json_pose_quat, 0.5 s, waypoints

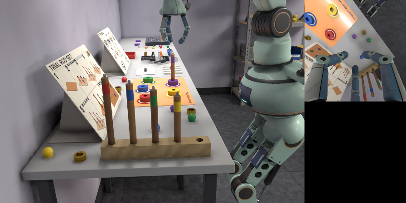R 395 136 291, 0 -1 -100, -28 96 -1, 41, tips 0 -28 146, 24 14 146, -24 14 146. Base. Camera 470 1145 433, 1 -94 -35, -100 0 -4
{"arm": {"position": [0.395, 0.136, 0.291], "rotation": [0.001, 0.140, -0.990, 0.005], "gripper": 0.041, "thumb": [0.000, -0.028, 0.146], "index": [0.024, 0.014, 0.146], "middle": [-0.024, 0.014, 0.146]}, "base": [0.000, 0.000, 0.000]}

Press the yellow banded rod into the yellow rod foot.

{"arm": {"position": [0.404, 0.325, 0.254], "rotation": [-0.002, 0.166, -0.986, 0.000], "index": [0.025, 0.014, 0.146]}}
